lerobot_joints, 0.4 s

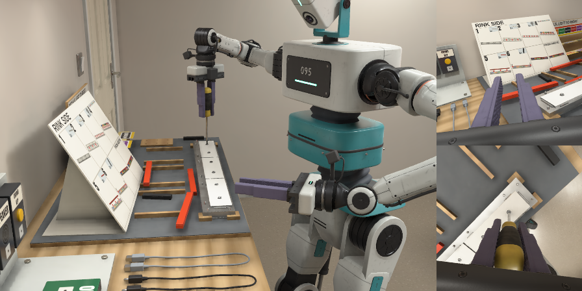R joints 93 101 -73 132 -77 105 107, 264 -410 153, 0 -1 -100, -96 -27 0, 29. L joints 0 83 -36 119 -134 -27 16, 465 214 130, 69 -72 0, -72 -69 0, 24. Torso joints 399. Base. Camera 972 1128 531, -42 -86 -28, -90 44 -1
{"right_j1.pos": 93.1, "right_j2.pos": 100.6, "right_j3.pos": -72.9, "right_j4.pos": 131.6, "right_j5.pos": -77.0, "right_j6.pos": 105.4, "right_j7.pos": 107.2, "right_grip.pos": 23, "left_j1.pos": 0.4, "left_j2.pos": 82.7, "left_j3.pos": -36.3, "left_j4.pos": 119.3, "left_j5.pos": -134.0, "left_j6.pos": -27.3, "left_j7.pos": 15.9, "left_grip.pos": 19, "t1.pos": 399.2, "forward.pos": 0.0, "left.pos": 0.0, "turn_left.pos": 0.0}

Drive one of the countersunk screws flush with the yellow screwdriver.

{"right_j1.pos": 92.2, "right_j2.pos": 100.7, "right_j3.pos": -72.0, "right_j4.pos": 131.4, "right_j5.pos": -76.6, "right_j6.pos": 105.2, "right_j7.pos": 74.8, "right_grip.pos": 15, "left_j1.pos": 0.4, "left_j2.pos": 82.7, "left_j3.pos": -36.2, "left_j4.pos": 119.4, "left_j5.pos": -133.9, "left_j6.pos": -27.3, "left_j7.pos": 15.9, "left_grip.pos": 19, "t1.pos": 399.0, "forward.pos": 0.0, "left.pos": 0.0, "turn_left.pos": 0.0}
